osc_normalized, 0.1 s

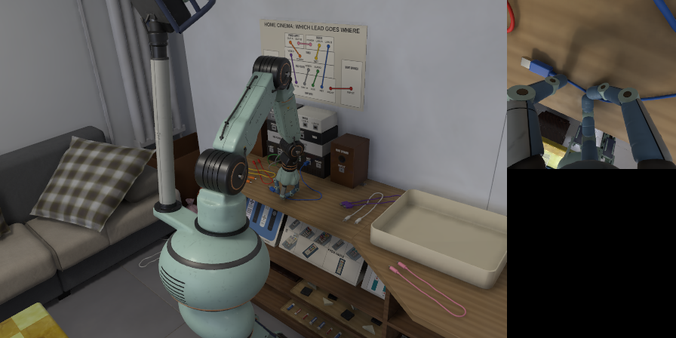R 420 159 6, 3 19 -98, -13 -97 -20, 26, tips 0 -48 146, 7 -3 138, -5 -4 138. Base. Camera -715 -866 923, 61 65 -45, 70 -71 -7

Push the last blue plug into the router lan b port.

[-0.002, 0.001, 0.004, 0.000, 0.000, 0.000, 0.60, 0.000, 0.031, 0.002, 0.021, 0.014, -0.003, 0.000, 0.000, 0.000, 0.000, 0.000, 0.000]
